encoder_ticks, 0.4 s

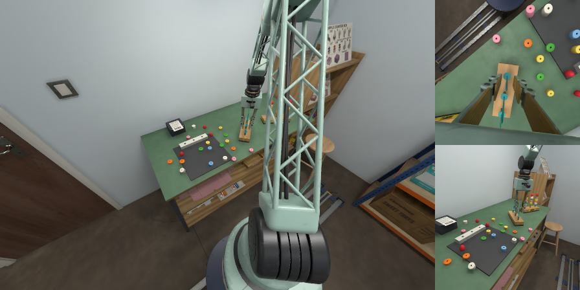R joints 37 41 106 0 33 9, 634 -452 131, 0 0 -100, 71 71 0, 36. Torso joints 155. Camera 48 167 785, 59 -37 -72, -54 -84 0
2466,2518,3255,2044,2418,2147,36,155

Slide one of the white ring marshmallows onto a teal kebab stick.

2466,2511,3255,2044,2425,2147,46,155
